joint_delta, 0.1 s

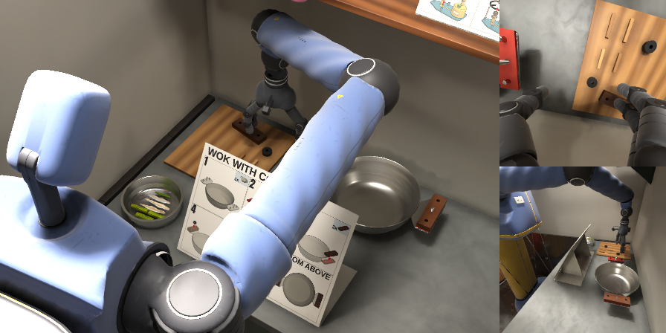R joints 97 11 -112 72 -72 13 61, 897 3 113, 0 0 -100, -2 100 0, 120, tips 0 -72 177, 15 71 178, -15 70 178. Torso joints 715. Base. Camera -450 -597 1549, 61 31 -73, 44 -90 -1

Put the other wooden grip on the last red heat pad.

R501465476461520520551501t500501500i500500500m500500500 T498 B500500500
